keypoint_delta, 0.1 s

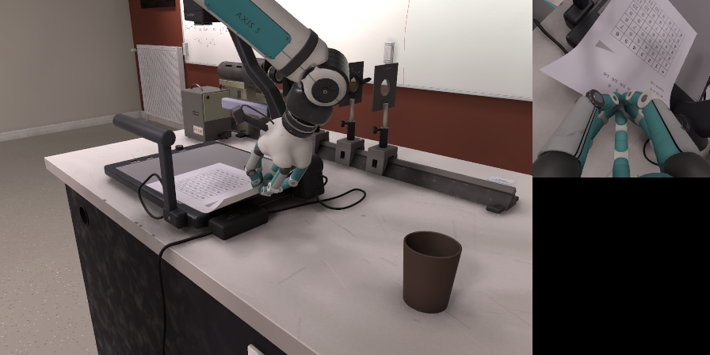R -11 294 765, -40 83 40, 86 17 49, 10, tips 0 -12 147, 11 -4 146, 7 10 146, -8 11 146, -12 -3 147. Camera 379, -1 35 94, 100 2 0

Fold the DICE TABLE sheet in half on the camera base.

R488487511517513489510510484t500501499i498500499m499499499r501499499l501500499
